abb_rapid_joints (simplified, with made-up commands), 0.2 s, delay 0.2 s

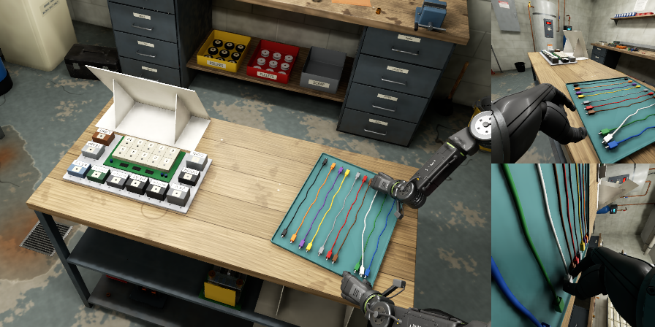R joints 65 9 -126 60 28 -74 77, 564 -186 19, 0 -70 -72, 100 0 0, 1, tips 13 30 104, 13 49 106, 6 38 52, -9 36 47, -18 35 43. L joints 81 59 -130 83 43 19 94, 528 271 126, 0 -71 -71, -100 0 0, 21, tips 13 -16 104, 12 -63 106, 5 -36 62, -8 -34 55, -18 -33 50. Torso joints 911. Base. Camera 574 941 1214, 29 -61 -74, -88 -47 5
T_ROB_R: MoveAbsJ [65.0,9.3,-125.7,59.9,28.3,-74.2,77.2], v10, fine, tool0;
T_ROB_R: g_MoveTo 1.2;
T_ROB_R: Set_thumb [12.8,29.8,104.4];
T_ROB_R: Set_index [13.1,49.1,105.6];
T_ROB_R: Set_middle [5.5,38.1,52.4];
T_ROB_R: Set_ring [-8.7,35.8,46.6];
T_ROB_R: Set_little [-18.3,35.0,42.7];
T_ROB_L: MoveAbsJ [80.5,58.8,-130.4,83.2,42.9,19.2,94.5], v10, fine, tool0;
T_ROB_L: g_MoveTo 21.0;
T_ROB_L: Set_thumb [13.0,-16.1,104.2];
T_ROB_L: Set_index [12.4,-63.0,105.8];
T_ROB_L: Set_middle [5.1,-36.3,62.1];
T_ROB_L: Set_ring [-8.0,-33.7,55.5];
T_ROB_L: Set_little [-18.0,-32.8,49.6];
Set_torso [911.0];
Set_base [0.0,0.0,0.0];

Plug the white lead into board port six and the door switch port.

T_ROB_R: MoveAbsJ [72.4,19.5,-120.1,78.0,29.2,-72.3,80.7], v400, fine, tool0;
T_ROB_R: g_MoveTo 0.0;
T_ROB_R: Set_thumb [14.6,40.9,100.8];
T_ROB_R: Set_index [15.4,37.6,101.5];
T_ROB_R: Set_middle [5.5,38.1,52.2];
T_ROB_R: Set_ring [-8.8,36.1,46.3];
T_ROB_R: Set_little [-18.0,35.0,42.6];
T_ROB_L: MoveAbsJ [80.5,58.8,-130.4,83.3,42.9,19.2,94.4], v10, fine, tool0;
T_ROB_L: g_MoveTo 20.8;
T_ROB_L: Set_index [12.6,-62.2,105.4];
T_ROB_L: Set_middle [5.1,-36.9,61.6];
T_ROB_L: Set_ring [-8.0,-33.7,55.6];
T_ROB_L: Set_little [-17.8,-32.7,49.0];
